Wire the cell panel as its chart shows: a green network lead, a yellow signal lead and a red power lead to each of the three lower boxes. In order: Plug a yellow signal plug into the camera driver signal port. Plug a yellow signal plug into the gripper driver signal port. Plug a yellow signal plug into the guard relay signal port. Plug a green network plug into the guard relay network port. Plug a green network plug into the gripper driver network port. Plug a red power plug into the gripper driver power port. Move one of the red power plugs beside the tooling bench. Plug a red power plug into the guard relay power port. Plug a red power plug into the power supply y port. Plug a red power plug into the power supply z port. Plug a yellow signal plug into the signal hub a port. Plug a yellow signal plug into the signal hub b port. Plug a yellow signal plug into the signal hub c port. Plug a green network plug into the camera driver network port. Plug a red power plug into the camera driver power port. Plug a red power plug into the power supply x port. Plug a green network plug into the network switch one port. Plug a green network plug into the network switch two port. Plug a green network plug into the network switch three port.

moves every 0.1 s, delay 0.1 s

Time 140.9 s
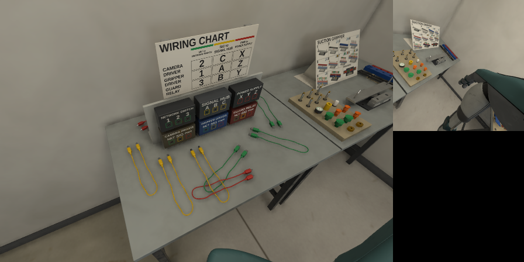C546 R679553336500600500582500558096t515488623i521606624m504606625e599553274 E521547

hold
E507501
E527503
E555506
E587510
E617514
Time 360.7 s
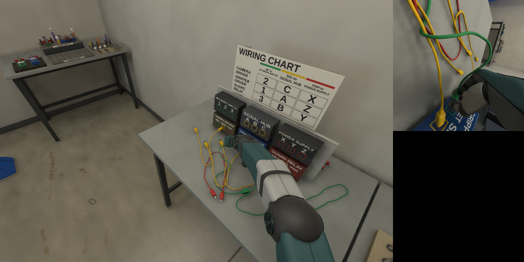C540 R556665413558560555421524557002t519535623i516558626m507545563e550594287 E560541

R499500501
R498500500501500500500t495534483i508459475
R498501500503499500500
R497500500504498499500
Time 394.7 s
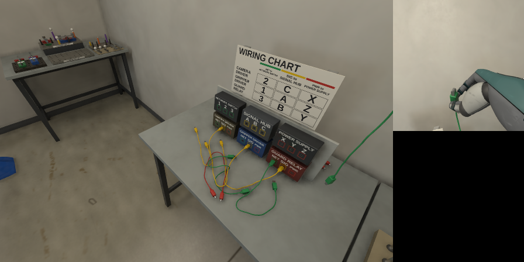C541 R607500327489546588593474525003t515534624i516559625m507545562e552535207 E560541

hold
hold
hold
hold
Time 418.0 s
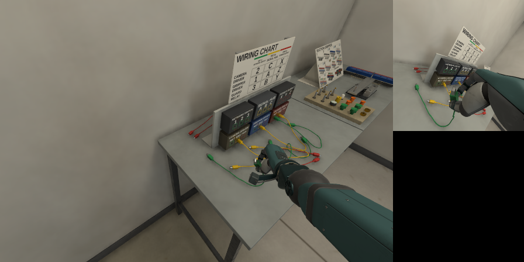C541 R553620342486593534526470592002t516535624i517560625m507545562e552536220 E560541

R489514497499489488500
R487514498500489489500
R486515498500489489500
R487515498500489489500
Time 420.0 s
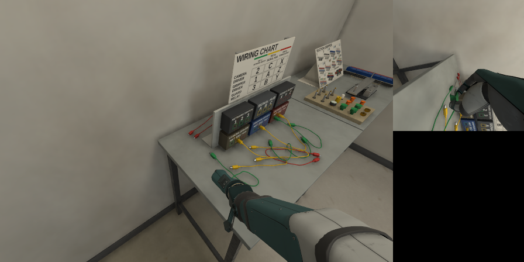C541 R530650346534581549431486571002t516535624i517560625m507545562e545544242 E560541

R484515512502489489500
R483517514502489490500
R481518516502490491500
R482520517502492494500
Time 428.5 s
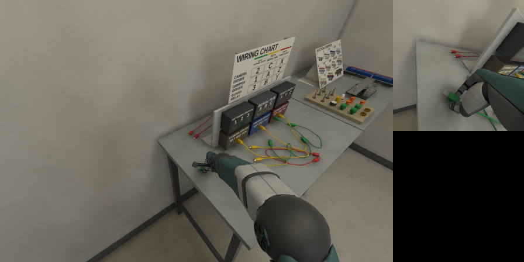C541 R513674379471596506520500598004t515534624i516561625m506544568e539574276 E560541

R501501499503511510500
R501501499504510510500
R501501499504510510500t500504499i501496499
R501501499504510511500t500503499
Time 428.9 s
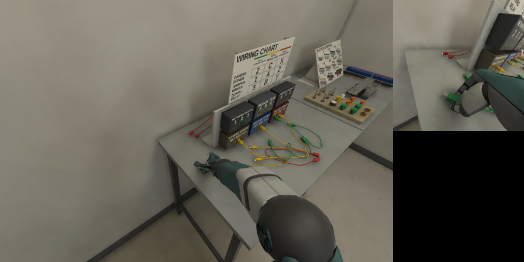C541 R512674379459590515535500594004t515534624i516561625m506544568e539573276 E560541

R501501499505509511500
R501501499506509511500
R502502499506508511500
R502502499506507510500t500502500i500498500
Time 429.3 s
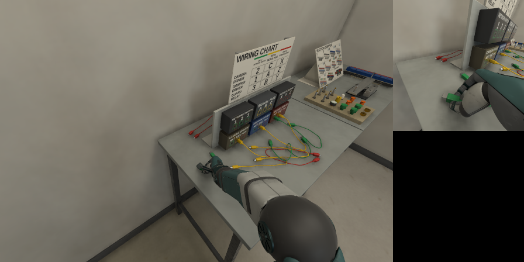C541 R512674380448581527547500588002t515535624i516559625m506544568e539573276 E560541

R501501499505506509500
R501501499504505507500
R501500500504503505500t500502500
R501500500502502503500i500497499
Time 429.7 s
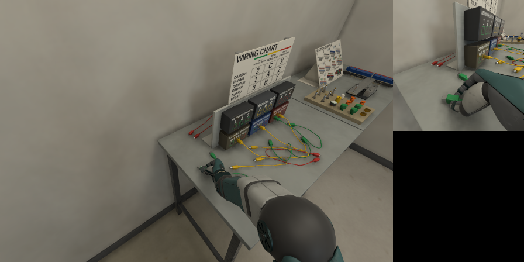C541 R513675380441572538555501583002t515535624i516559625m506544568e539574276 E560541

hold
Rt500503499
hold
hold
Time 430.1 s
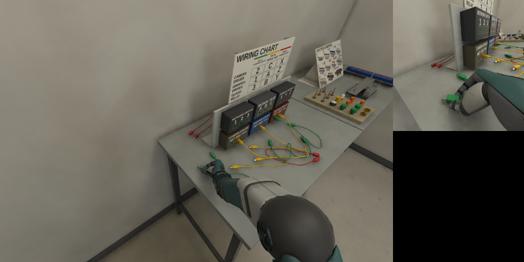C541 R513675380440569540557501582001t515535624i516559625m506544568e539574276 E560541

Rt500501500i500499500
Rt500499500i500501500
Rt500497500i500503500
Rt500495500i500504500
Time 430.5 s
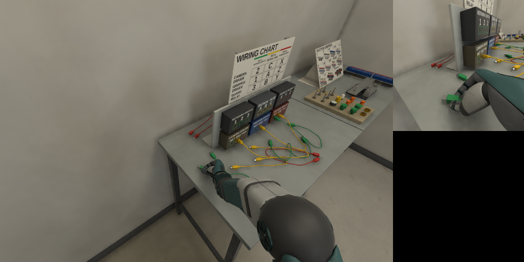C541 R513675380440569540557501582002t515535624i516559625m506544568e539574276 E560541

Rt500490500i499508500m500500502
hold
Rt500495500m500500502
Rm500500502
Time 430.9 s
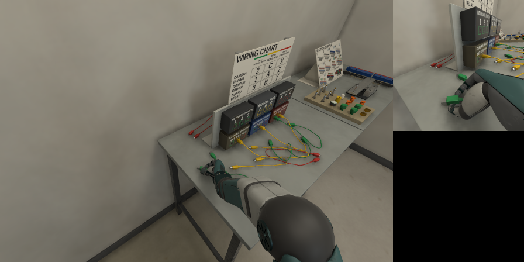C541 R513675380440569540557501583014t515527624i515567625m506544569e539574276 E560541

R502497498m500500502
R505493496m500500502
R509487494501501499500m500500502
R512483491m500500502
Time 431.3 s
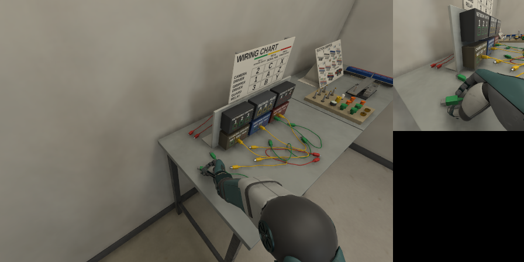C541 R514673379441569541557501582016t515525624i515568625m507544571e540573275 E560541

R513477488500501500500
R512474484499502500500m500500502
R512472483499502500500
R513471483499502500500
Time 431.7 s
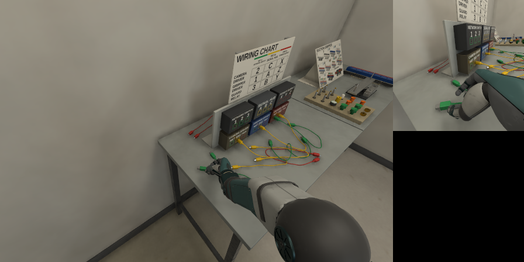C541 R519665374442570542558500581016t515525624i515568625m507544573e542564269 E560541

R513471483498502500500
R511471482498502500500
R509473482498501500500
R508476483498501500500
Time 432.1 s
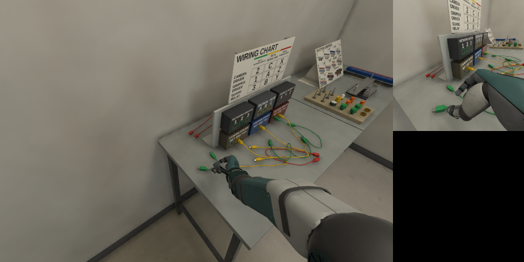C541 R524653367443570543561502579016t515525624i515568625m507544574e545554259 E560541

R506482485498501500500
R503487489
R501492494
hold
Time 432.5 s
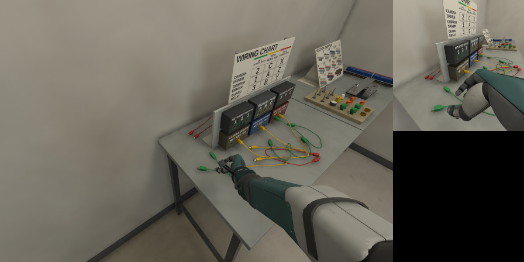C541 R527644361443571542562503578016t515525624i515568625m507544574e547548251 E560541

R500499499
hold
hold
B500500498
B499500492
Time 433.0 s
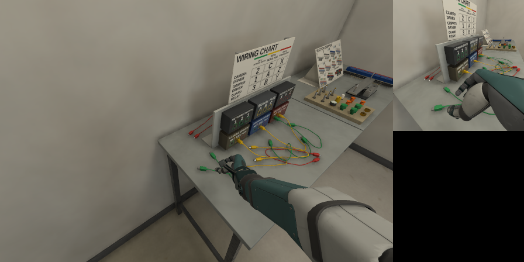C541 R527644360443571542562503578016t515525624i515568625m507544574e547548250 E560541

B498500484
B497500476
R501500500500501501500 B497500470
B496500463
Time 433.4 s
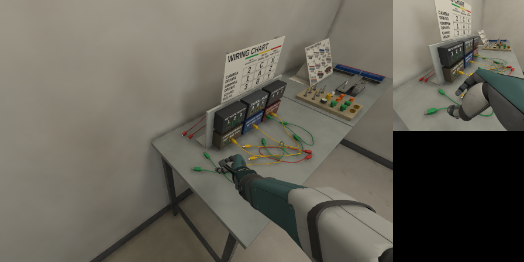C541 R527644360443571542562503578016t515525624i515568625m507544574e547548250 E560541

R501500500 B495500456
B495500449
B494500443
R501500500 B493500437
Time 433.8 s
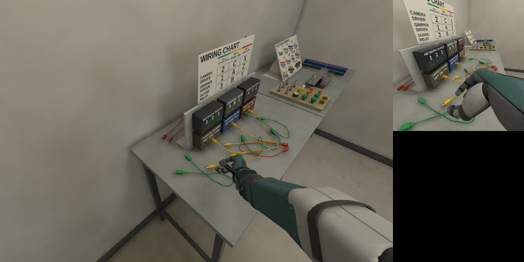C541 R527644360443571542563504578016t515525624i515568625m507544574e546548250 E560541

B493500432
R501499499 B493501428
R502500500 B492501424
B491501420
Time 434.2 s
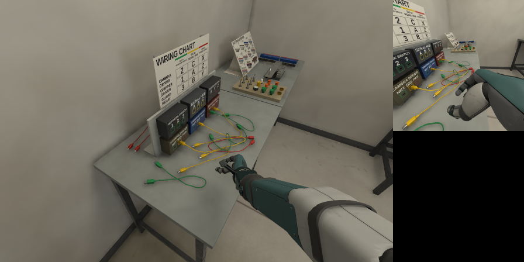C541 R527644360443571542563504578016t515525624i515568625m507544574e546548250 E560541

B491501418
B491501416
B491501414
B490501412
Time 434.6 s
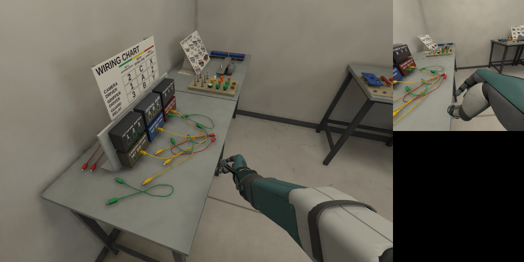C541 R527644360443571542563504578016t515525624i515568625m507544574e546548250 E560541

B490501412
B491501413
B491501414
B491501416
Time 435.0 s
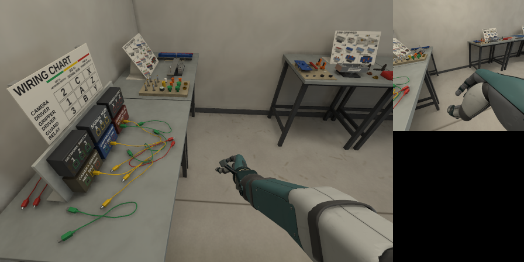C541 R527644360443571542563504578016t515525624i515568625m507544574e546548250 E560541

B491501418
B492501421
B492501425
B492501429
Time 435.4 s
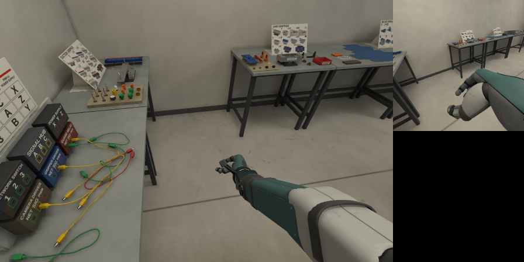C541 R527644360443571542563504578016t515525624i515568625m507544574e546548250 E560541

B493501433
B494501438
B494501444
R500500500 B495501450
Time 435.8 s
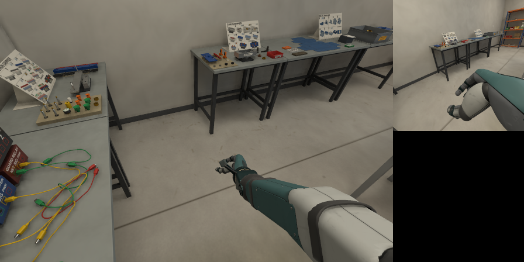C541 R527644360443571542563504578016t515525624i515568625m507544574e546548250 E560541

B496501457
R500500500 B496501464
B497500470
R499499499 B498500478
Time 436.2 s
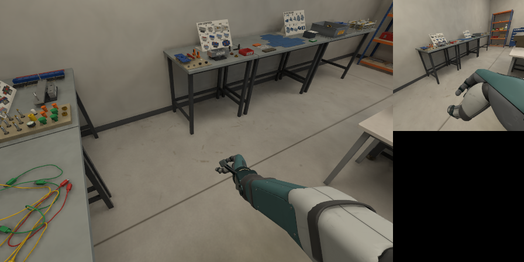C541 R527644360443571542563504578016t515525624i515568625m507544574e546548250 E560541

B499500485
R499500500 B499500492
R499500500 B497500498
B491500500
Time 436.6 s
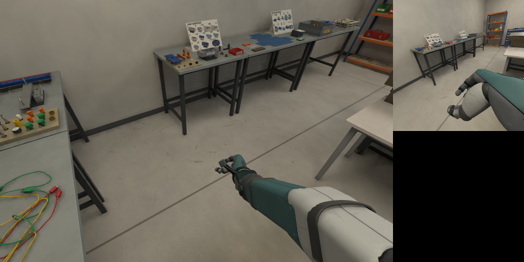C541 R527644360443571542562504578016t515525624i515568625m507544574e547548250 E560541

B482500501
B474500502
B466500503
B458500503
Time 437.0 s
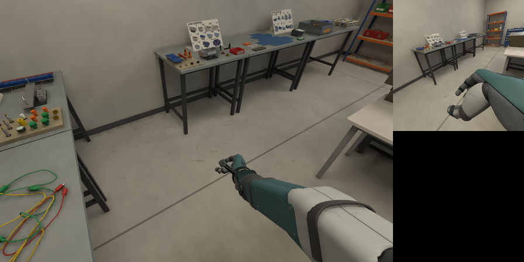C541 R527644360443571542562504578016t515525624i515568625m507544574e548548251 E560541

B450500502
B444500502
B439500501
B434500501
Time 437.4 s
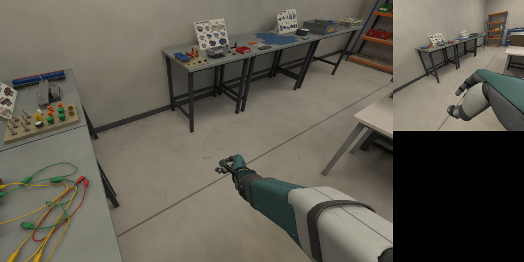C541 R527644360443571542562504578016t515525624i515568625m507544574e550548251 E560541

B431500501
B428500501
B427500500
B426500500
